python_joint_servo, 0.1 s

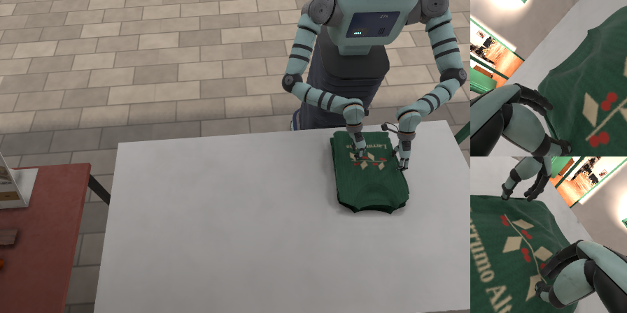R joints 49 29 -46 92 54 -83 62, 544 -69 94, 0 0 -100, 94 33 0, 13, tips 14 31 101, 17 54 103, 3 60 104. L joints 61 29 -58 79 54 -87 93, 595 91 94, 0 0 -100, -99 -12 0, 51, tips 13 -10 105, 18 -73 105, 3 -75 106. Torso joints 296. Base. Camera 1244 -539 1284, -50 -3 -87, -1 100 -4
right.servo_j([0.848, 0.513, -0.802, 1.608, 0.945, -1.450, 1.082])
right.gripper.move(0.013)
right.move_thumb(0.014, 0.031, 0.101)
right.move_index(0.017, 0.054, 0.103)
right.move_middle(0.003, 0.060, 0.104)
left.servo_j([1.065, 0.509, -1.016, 1.377, 0.944, -1.522, 1.622])
left.gripper.move(0.051)
left.move_thumb(0.013, -0.010, 0.105)
left.move_index(0.018, -0.073, 0.105)
left.move_middle(0.003, -0.075, 0.106)
torso.move(0.296)
base.move(0.000, 0.000, 0.000)

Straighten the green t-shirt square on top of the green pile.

right.servo_j([0.838, 0.505, -0.810, 1.589, 0.925, -1.424, 1.070])
right.gripper.move(0.035)
right.move_thumb(0.013, 0.016, 0.104)
right.move_index(0.017, 0.063, 0.105)
right.move_middle(0.003, 0.063, 0.105)
left.servo_j([1.058, 0.495, -1.023, 1.345, 0.924, -1.491, 1.607])
left.gripper.move(0.040)
left.move_thumb(0.013, -0.011, 0.105)
left.move_index(0.018, -0.066, 0.106)
left.move_middle(0.003, -0.063, 0.106)
